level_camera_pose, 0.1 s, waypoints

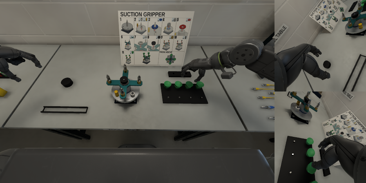R 255 374 323, -1 100 0, -80 -1 60, 50, tips 13 8 104, 20 70 106, 5 71 106, -8 33 56, -18 33 50. L -398 269 259, 0 100 0, -42 0 -91, 64, tips 12 -1 105, 20 -78 105, 5 -78 105, -9 -34 56, -18 -33 50. Base. Head 0 57. Camera 491, 0 84 54, 100 0 0
R564594331499600500420499560050t500500500i500500500m500500500r500500500l500500500 L400567315500600500458500409064t500500500i500500500m500500500r500500500l500500500 B500500500 E500500

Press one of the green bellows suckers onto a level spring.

R579600332500600500427500568050 L400567315500600499459500409065m501499500 B500500499 E498499
